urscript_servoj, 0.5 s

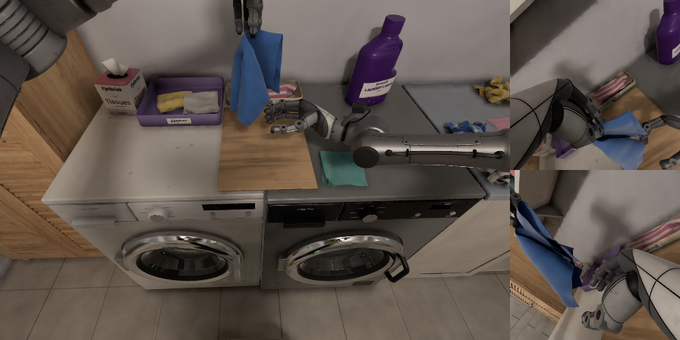R joints 64 62 -84 113 86 15 75, 634 -47 163, -19 97 -12, 98 19 0, 44, tips 14 20 134, 25 81 135, 7 81 135, -11 82 132. L joints 95 36 -56 96 70 -101 75, 679 4 358, -10 0 -100, -100 0 10, 0, tips 18 -47 132, 25 -61 135, 6 -58 134, -11 -54 131. Torso joints 703. Base. Head 0 49. Camera 135 -1 548, 66 0 -76, 0 -100 0
servoj([1.1205, 1.0809, -1.4638, 1.9746, 1.5055, 0.2566, 1.3096]) # right
rq_move(147) # right
set_thumb([0.014, 0.020, 0.134]) # right
set_index([0.025, 0.081, 0.135]) # right
set_middle([0.007, 0.081, 0.135]) # right
set_ring([-0.011, 0.082, 0.132]) # right
servoj([1.6514, 0.6267, -0.9831, 1.6728, 1.2241, -1.7543, 1.3040]) # left
rq_move(255) # left
set_thumb([0.018, -0.047, 0.132]) # left
set_index([0.025, -0.061, 0.135]) # left
set_middle([0.006, -0.058, 0.134]) # left
set_ring([-0.011, -0.054, 0.131]) # left
set_torso([0.703])
set_base([0.000, 0.000, 0.0000])
set_head([0.0002, 0.8514])

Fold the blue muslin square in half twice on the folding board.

servoj([1.1187, 1.0784, -1.4587, 1.9758, 1.5180, 0.2524, 1.2970]) # right
rq_move(146) # right
set_thumb([0.014, 0.021, 0.134]) # right
set_ring([-0.011, 0.081, 0.132]) # right
set_thumb([0.019, -0.061, 0.127]) # left
set_index([0.023, -0.049, 0.131]) # left
set_middle([0.006, -0.055, 0.133]) # left
set_ring([-0.011, -0.055, 0.131]) # left
set_base([0.000, 0.000, -0.0001])
